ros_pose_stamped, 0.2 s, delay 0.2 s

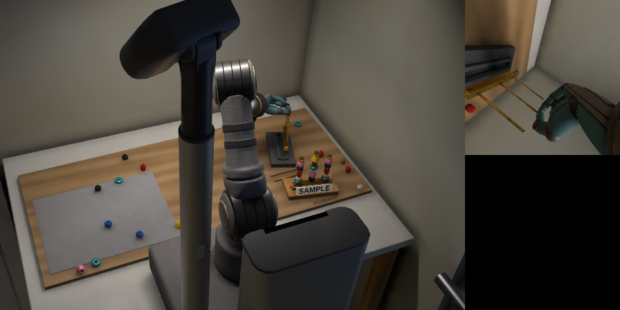R 446 -306 157, -32 -89 -31, 95 -30 -10, 0, tips 15 32 91, 16 44 92, 5 37 53. Base. Camera -686 390 1160, 67 -31 -67, -38 -92 5
pose: {position: {x: 0.4461, y: -0.3061, z: 0.1568}, orientation: {x: 0.637, y: 0.501, z: -0.496, w: 0.312}}
gripper: {position: 0.0000}
thumb: {thumb_x: 0.0145, thumb_y: 0.0325, thumb_z: 0.0907}
index: {index_x: 0.0158, index_y: 0.0436, index_z: 0.0920}
middle: {middle_x: 0.0054, middle_y: 0.0369, middle_z: 0.0534}
base: {forward: 0.0000, left: 0.0000, turn_left: 0.000}

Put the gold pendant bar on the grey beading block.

pose: {position: {x: 0.4500, y: -0.2861, z: 0.1548}, orientation: {x: 0.567, y: 0.492, z: -0.547, w: 0.371}}
thumb: {thumb_x: 0.0149, thumb_y: 0.0377, thumb_z: 0.0878}
index: {index_x: 0.0168, index_y: 0.0387, index_z: 0.0891}
middle: {middle_x: 0.0054, middle_y: 0.0369, middle_z: 0.0533}
base: {forward: 0.0002, left: 0.0000, turn_left: 0.000}
